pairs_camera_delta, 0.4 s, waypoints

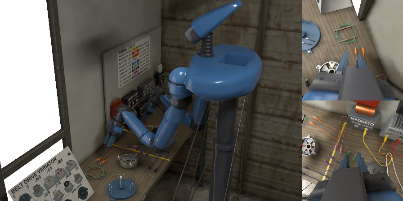R -55 132 2357, -50 81 32, -8 -41 91, 26. L -262 263 2118, -41 91 9, -58 -33 74, 28. Base. Camera 1256, 1 -91 -41

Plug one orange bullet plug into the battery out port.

R: position x=+0 y=+0 z=+0 | L: position x=-45 y=+20 z=+46 rotation rx=+0.3 ry=-11.6 rz=-5.4 | base forward=+0 left=+0 turn_left=+0.0
